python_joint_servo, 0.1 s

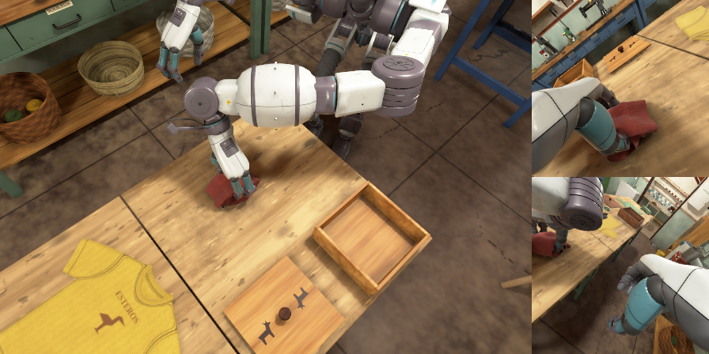R joints 151 72 -79 123 -103 94 -119, 681 -340 162, 0 0 -100, 98 -22 0, 60, tips 21 18 153, 30 98 155, 6 98 154. L joints 148 2 -102 69 79 -109 127, 884 -89 26, 1 2 -100, -40 -91 -2, 44, tips 22 -27 153, 30 -91 154, 6 -91 154. Torso joints 155. Camera 1263 168 855, -46 -19 -87, -45 89 4
right.servo_j([2.631, 1.251, -1.370, 2.144, -1.790, 1.640, -2.082])
right.gripper.move(0.060)
right.move_thumb(0.021, 0.018, 0.153)
right.move_index(0.030, 0.098, 0.155)
right.move_middle(0.006, 0.098, 0.154)
left.servo_j([2.583, 0.037, -1.782, 1.210, 1.376, -1.909, 2.218])
left.gripper.move(0.044)
left.move_thumb(0.022, -0.027, 0.153)
left.move_index(0.030, -0.091, 0.154)
left.move_middle(0.006, -0.091, 0.154)
torso.move(0.155)

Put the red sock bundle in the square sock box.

right.servo_j([2.631, 1.251, -1.370, 2.143, -1.791, 1.639, -2.083])
right.gripper.move(0.061)
right.move_thumb(0.021, 0.017, 0.153)
left.servo_j([2.575, 0.037, -1.784, 1.212, 1.371, -1.906, 2.222])
